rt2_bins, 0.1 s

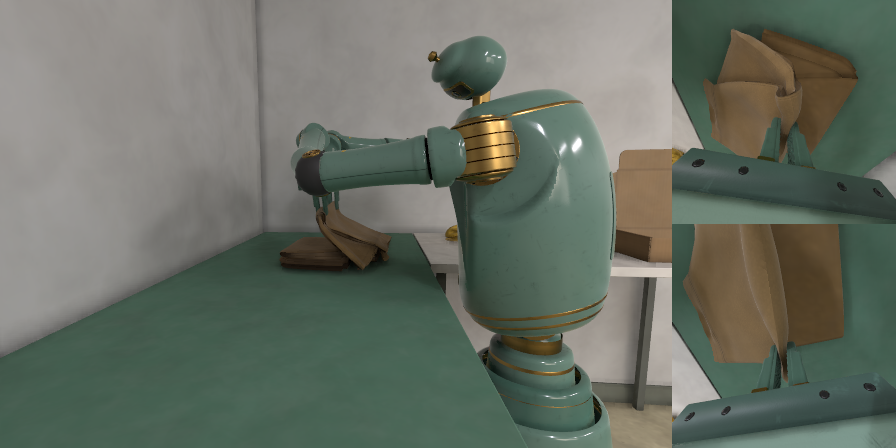R 597 -215 161, -5 2 -100, 97 24 -4, 10. L 559 -49 160, 1 -27 -96, 97 24 -5, 11. Base. Camera 69 935 259, 41 -90 -12, -91 -41 -1

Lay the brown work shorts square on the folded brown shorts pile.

0 133 129 124 129 130 128 237 133 129 123 129 130 128 236 128 128 128
